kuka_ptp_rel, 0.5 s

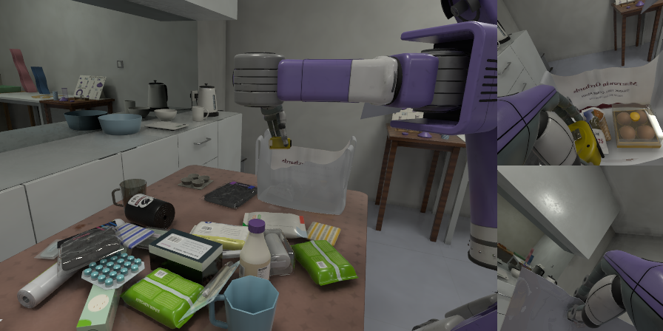R joints 62 92 -39 129 3 -28 88, 539 -300 404, 76 13 -64, 63 11 77, 0, tips 18 36 125, 21 53 126, 4 48 125, -12 46 121. L joints 111 66 -88 103 100 -55 10, 500 206 243, -23 -21 -95, -86 50 10, 64, tips 16 -7 125, 21 -86 125, 3 -86 125, -13 -86 122. Torso joints 446. Base. Camera -292 747 465, 84 -44 -31, -45 -89 4

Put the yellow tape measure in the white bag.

R: PTP_REL {A1 -0.01, A2 0.11, A3 -0.05, A4 0.16, A5 -0.15, A6 -0.08, A7 0.19}
L: PTP_REL {A1 -3.21, A2 -24.16, A3 4.90, A4 -28.16, A5 9.54, A6 -7.51, A7 -24.87}
L: GRIP(49.3)
